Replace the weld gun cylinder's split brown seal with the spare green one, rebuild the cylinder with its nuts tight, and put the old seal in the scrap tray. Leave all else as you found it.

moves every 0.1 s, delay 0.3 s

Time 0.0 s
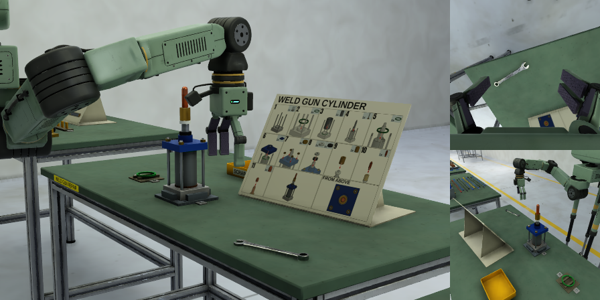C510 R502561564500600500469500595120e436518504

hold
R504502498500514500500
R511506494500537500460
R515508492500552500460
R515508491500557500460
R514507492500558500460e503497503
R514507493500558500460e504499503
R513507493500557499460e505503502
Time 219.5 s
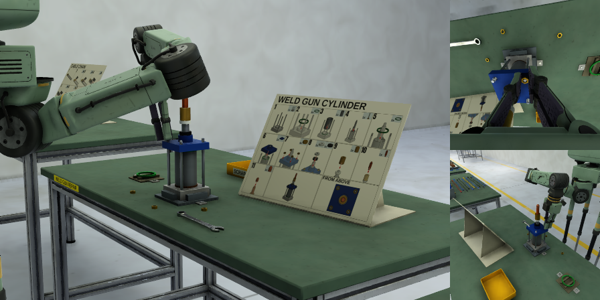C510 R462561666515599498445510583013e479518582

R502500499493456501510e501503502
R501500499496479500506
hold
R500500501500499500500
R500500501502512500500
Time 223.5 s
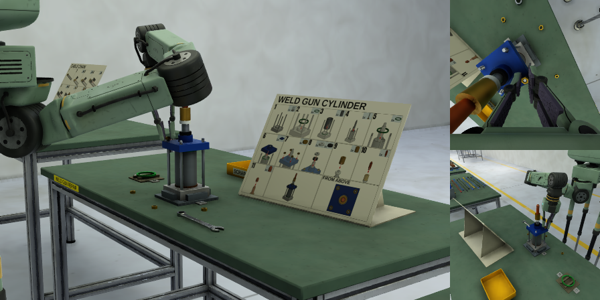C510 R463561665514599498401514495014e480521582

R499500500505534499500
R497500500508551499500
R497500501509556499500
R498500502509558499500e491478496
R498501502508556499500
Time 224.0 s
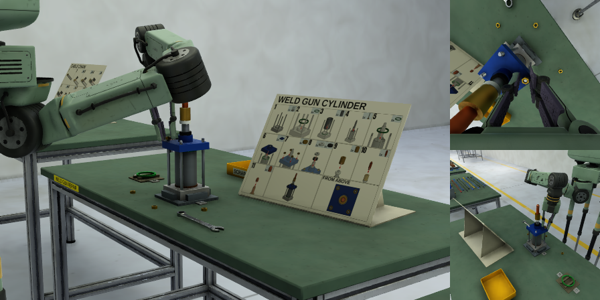C510 R463561665515599497404515525019e479519582

R498500502508556499500e496491500
R499500502509556499500e498497503
R500500503509556498500e499498502
R500500503509557498500e500500503
R500500503507543499491
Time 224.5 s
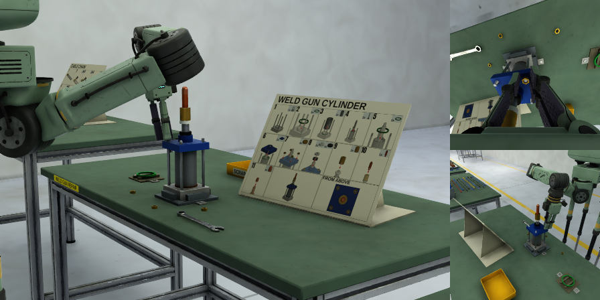C510 R461561666514599497474507596019e476510581

R501500502503522500500
hold
hold
hold
hold
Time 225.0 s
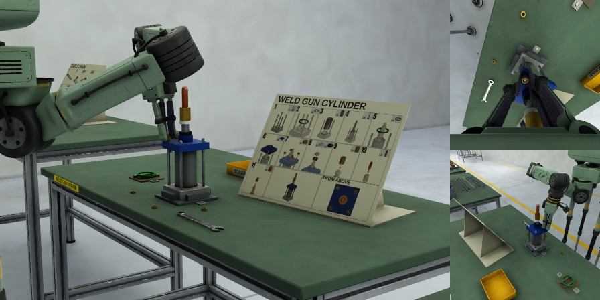C510 R462561667515599497545496589013e475509582

R499500499498487500497
R499500498495466501497
R499500497493450502497
R500500496492443502506
R500500496491444501500
R501500497490443501500e501502501
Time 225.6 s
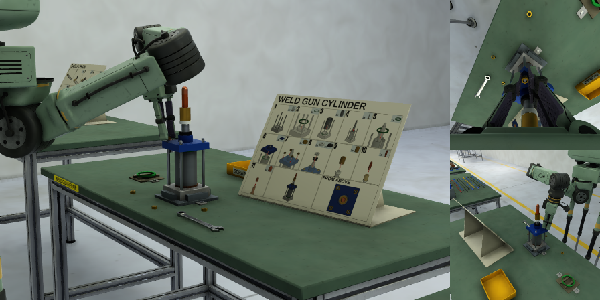C510 R462561667515599497524499597013e476511582

R502500497490443501500
R502500497491444502500e501502498
R503500498491443502500e500500497
R503500499491443501500
R502500499493456500510
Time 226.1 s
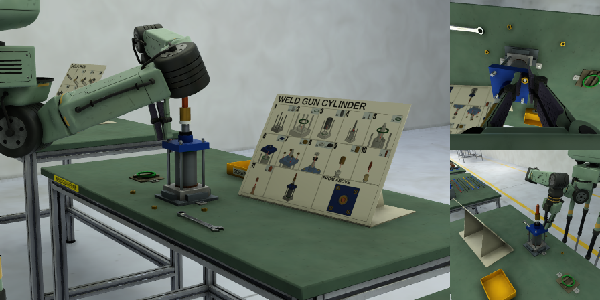C510 R462561666515599498429512570013e479518582

R501500499496478500506
R500500500499495500500
hold
R500500500502512500500
R499500500505534499500
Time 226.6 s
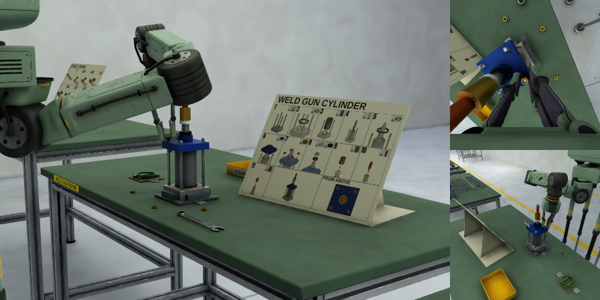C510 R463561665515599497401515494019e480521582

R498500501507550499500e493481495
R497500501509557498500
R497500501509558498500
R498500502509556499500
R499501503509556499500e498495501
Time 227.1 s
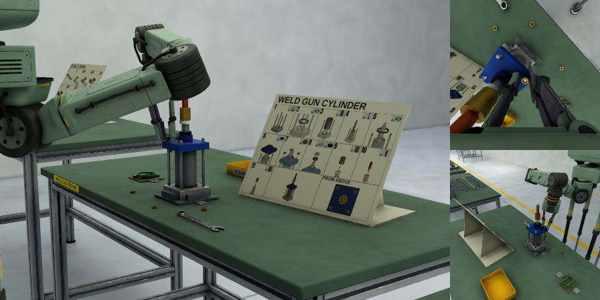C510 R463561665515599497407515535019e478517581

R499500503509556499500e500499503
R499500503509556499500e502504504
R500500503509558499500
R501500502507545499500e497494501
R501500501503522499500
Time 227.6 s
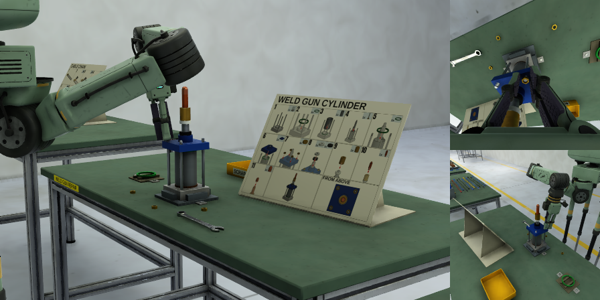C510 R461561666515599497484505599019e475510581

R500500500501506500500
hold
R500500500500500500500
hold
R500500500
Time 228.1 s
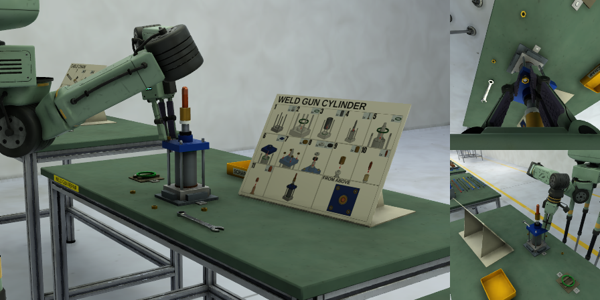C510 R462561667515599497544496590019e475508581

R500500500500500500491
hold
hold
hold
hold
hold
